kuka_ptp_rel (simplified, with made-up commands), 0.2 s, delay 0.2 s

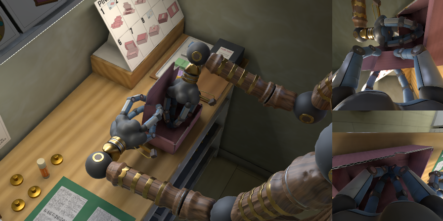R joints 19 9 -25 98 32 -99 -32, 596 -73 823, 2 47 -88, 69 63 35, 1, tips 0 -7 179, 8 2 178, 2 13 182, -7 4 180. L joints 0 15 6 74 84 -95 -56, 651 6 947, 2 -100 -7, -58 5 -82, 55, tips 0 37 177, 38 0 178, 1 -37 177, -36 0 177. Torso joints 459. Base. Camera 171 737 1983, 32 -56 -77, -85 -53 4

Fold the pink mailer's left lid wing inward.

R: GRIP(0.0)
L: PTP_REL {A1 1.19, A2 -0.19, A3 0.50, A4 0.17, A5 -0.15, A6 -1.67, A7 -0.16}
L: GRIP(48.7)
L: SET_thumb({thumb_x 0.0, thumb_y -3.9, thumb_z -1.4})
L: SET_index({index_x -9.8, index_y 0.8, index_z -2.5})
L: SET_middle({middle_x -0.1, middle_y 5.6, middle_z -1.3})
L: SET_ring({ring_x 4.9, ring_y -0.1, ring_z -1.5})
